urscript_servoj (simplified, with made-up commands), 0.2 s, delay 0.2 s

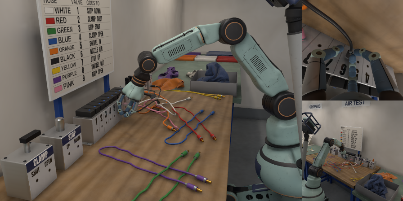R joints -19 19 83 -17 41 -62, 617 164 49, 43 1 -90, 0 100 1, 21, tips 0 -34 147, 10 6 146, -9 4 147. Torso joints 73. Base. Camera 179 1203 461, 28 -91 -30, -96 -29 -1
servoj([-0.3257, 0.3382, 1.4561, -0.2974, 0.7222, -1.0816])
rq_move(218)
set_thumb([0.000, -0.034, 0.147])
set_index([0.010, 0.006, 0.146])
set_middle([-0.009, 0.004, 0.147])
set_torso([0.073])
set_base([0.000, 0.000, 0.0000])

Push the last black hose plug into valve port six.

servoj([-0.3210, 0.3394, 1.4595, -0.2989, 0.7232, -1.0803])
rq_move(212)
set_thumb([0.000, -0.033, 0.146])
set_index([0.011, 0.006, 0.147])
set_middle([-0.013, -0.001, 0.144])
set_base([0.000, 0.000, 0.0001])
